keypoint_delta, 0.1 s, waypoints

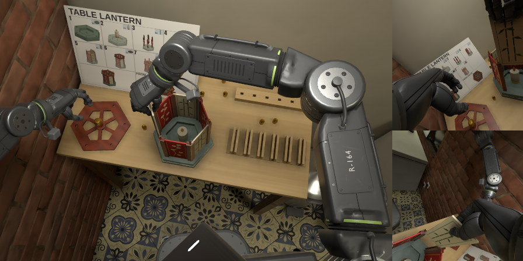R -115 725 317, 0 100 1, -91 1 -41, 2, tips 12 29 105, 17 43 106, 3 46 104, -11 41 102, -23 42 92. L -309 803 353, 27 96 6, -36 15 -92, 30, tips 12 -18 105, 20 -60 105, 6 -61 105, -8 -34 55, -18 -33 50. Base. Camera 1063, 0 94 34, 100 0 0

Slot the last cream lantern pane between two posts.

R499548500497499498505499502t500505499i500499500m500500500r500499499 L500500500501500505498501496t500500500i500501500r500500500l500500500
